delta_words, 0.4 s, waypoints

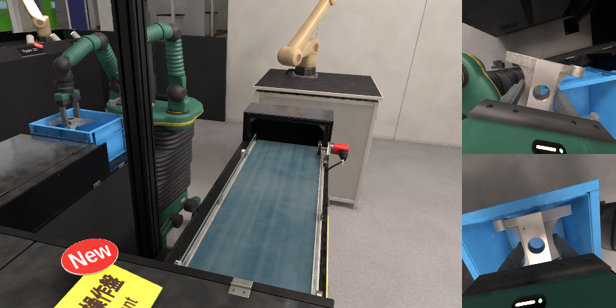R -738 536 1530, 0 100 0, 31 0 95, 67. L -457 444 1561, 0 100 0, -68 0 -73, 67. Base. Camera 680, 1 41 91, 100 -3 0

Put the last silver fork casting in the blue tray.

R left 1 down 84 tipaway 0 close 10 L up 3 away 1 tipaway 0 close 10 B500500500
